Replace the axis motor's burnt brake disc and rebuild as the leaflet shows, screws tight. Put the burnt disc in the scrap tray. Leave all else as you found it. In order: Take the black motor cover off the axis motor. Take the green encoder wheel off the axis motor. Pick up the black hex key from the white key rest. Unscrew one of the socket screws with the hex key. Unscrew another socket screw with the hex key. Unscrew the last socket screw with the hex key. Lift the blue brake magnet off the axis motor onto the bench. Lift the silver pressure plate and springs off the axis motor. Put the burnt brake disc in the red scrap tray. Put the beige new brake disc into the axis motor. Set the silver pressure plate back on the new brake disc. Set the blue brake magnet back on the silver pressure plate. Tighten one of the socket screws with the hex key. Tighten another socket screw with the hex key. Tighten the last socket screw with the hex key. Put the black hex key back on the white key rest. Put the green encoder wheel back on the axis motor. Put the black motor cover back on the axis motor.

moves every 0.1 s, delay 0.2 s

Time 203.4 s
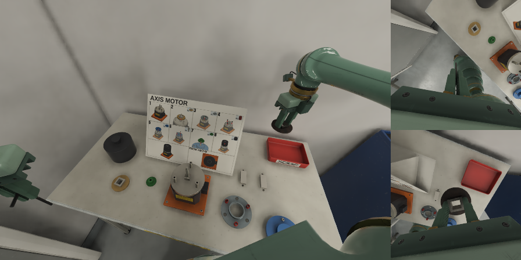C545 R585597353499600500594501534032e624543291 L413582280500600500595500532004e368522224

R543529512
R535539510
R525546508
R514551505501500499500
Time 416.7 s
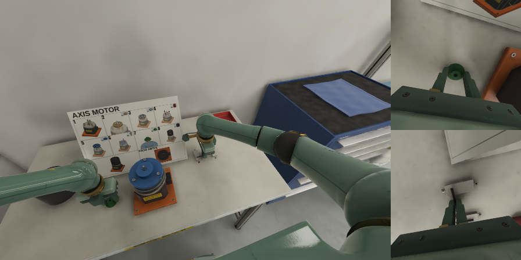C545 R510654355500600500469500595004e567583314 L416655302500600500596500530028e382557256

L500499500
R500499500500500500526
hold
hold
hold
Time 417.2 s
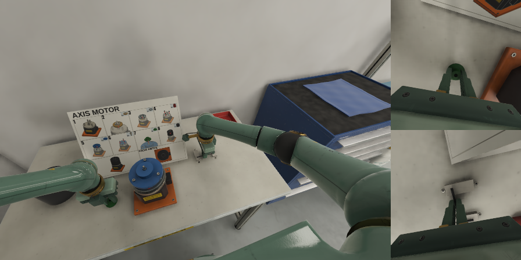C545 R510654355500600500469500595029e567582314 L416655302500600500596500530021e382557256

R500498500
R500490500
R500480500
R500469499
R500461499
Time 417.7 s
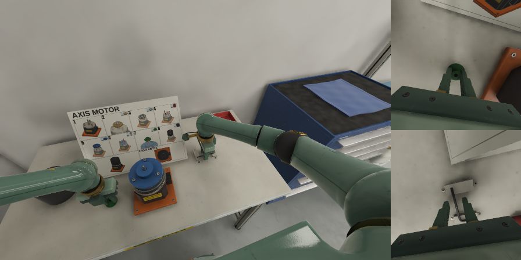C545 R510651355500600500469500595030e568581314 L416655302500600500596500530021e382557256

R500455500
R500452500
R499451500499501500500
R500452500
